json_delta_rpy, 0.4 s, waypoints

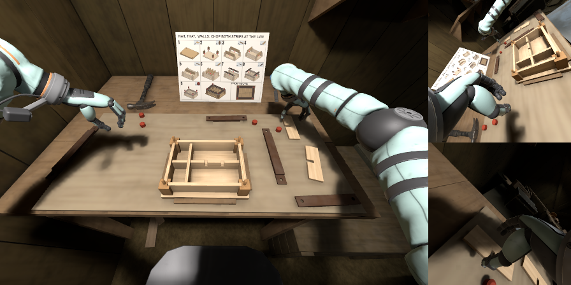R 629 -318 53, 0 0 -100, -6 -100 0, 60, tips 13 3 105, 20 75 105, 6 75 105. L 443 279 182, -1 0 -100, -57 82 0, 17, tips 13 -25 104, 20 -54 105, 6 -55 106. Base. Head 1 42. Camera 153 2 463, 63 1 -77, 1 -100 0

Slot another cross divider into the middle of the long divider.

{"right": {"position": {"x": -1.7, "y": -3.1, "z": -30.1}, "rotation": {"roll": 0.0, "pitch": 0.6, "yaw": 0.0}, "thumb": {"thumb_x": 0.1, "thumb_y": -0.6, "thumb_z": -0.1}, "index": {"index_x": 0.5, "index_y": 0.6, "index_z": 0.0}, "middle": {"middle_x": 0.0, "middle_y": 0.6, "middle_z": 0.0}}, "left": {"position": {"x": 0.1, "y": 0.2, "z": -0.1}, "grip": 0.22, "thumb": {"thumb_x": 0.1, "thumb_y": 0.0, "thumb_z": 0.0}, "index": {"index_x": 0.0, "index_y": -0.1, "index_z": 0.0}}, "base": {"forward": 0.2, "left": 0.0, "turn_left": 0.0}, "head": {"pan": 0.1, "tilt": 0.0}}
